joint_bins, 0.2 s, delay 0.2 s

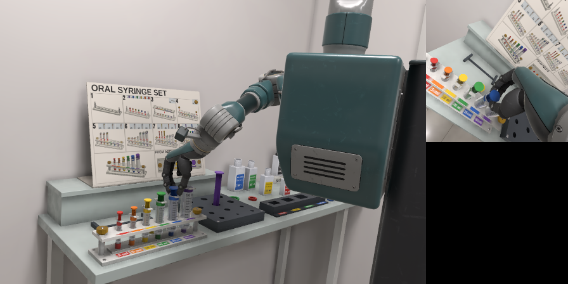R joints 98 44 -115 135 -140 84 -70, 447 -94 142, 6 -1 -100, 98 -18 6, 13, tips 15 31 124, 24 60 126, 6 57 124, -10 43 56, -22 42 51. Torso joints 757. Base. Camera -87 645 411, 50 -85 -15, -85 -52 10

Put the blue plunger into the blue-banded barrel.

128 128 128 128 128 128 128 44 126 119 130 129 135 130 128 132 129 128 128 128 128 128 128 128 128 128 128
